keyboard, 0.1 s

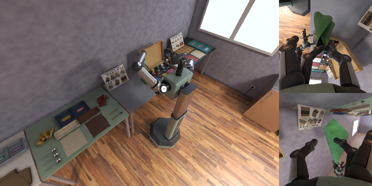R 233 1389 1458, -98 17 -5, 5 0 -100, 45, tips 0 -32 145, 23 103 129, 0 31 147, -23 102 129. L 43 1105 1381, 15 97 21, -79 -1 61, 0, tips 0 7 144, 23 -77 145, 0 -6 148, -23 -78 145. Base. Camera 1618, -1 76 65, 100 1 0

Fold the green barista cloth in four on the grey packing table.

-
